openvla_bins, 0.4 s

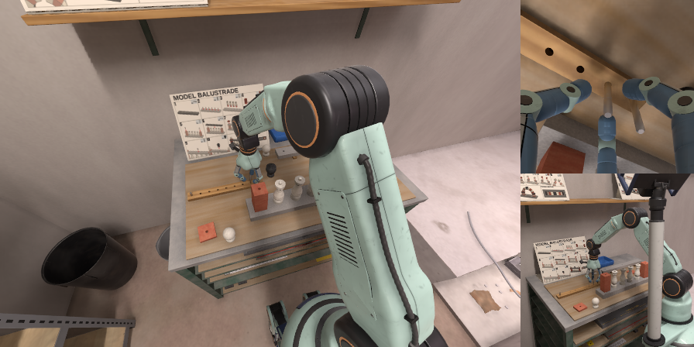R -41 15 746, 0 65 76, 95 -24 20, 34, tips 0 -25 147, 22 12 147, -22 12 146. Base. Head -14 50. Camera 646, 0 -64 -77

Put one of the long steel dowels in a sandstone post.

128 133 132 128 128 128 61 128 128 128 128 128 128 128 128 128 128 128 128 128 128
